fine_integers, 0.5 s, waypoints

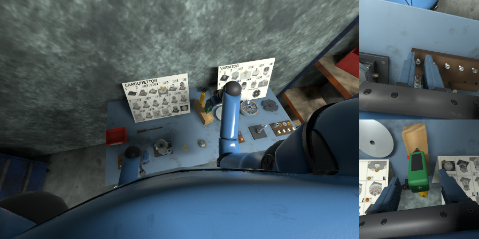R 506 -302 239, 31 7 -95, -21 98 0, 70. L 294 172 48, 0 0 -100, -1 100 0, 19. Base. Camera 93 -13 931, 45 -9 -89, -20 -98 0
50589,-30180,23876,-3041,27989,474,6995,29415,17241,4757,-166,31411,-4,1855,0,0,0

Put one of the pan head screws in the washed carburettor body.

50574,-30163,23882,-3043,27989,474,6994,29462,17229,3868,-172,31405,-60,1855,4,-9,0
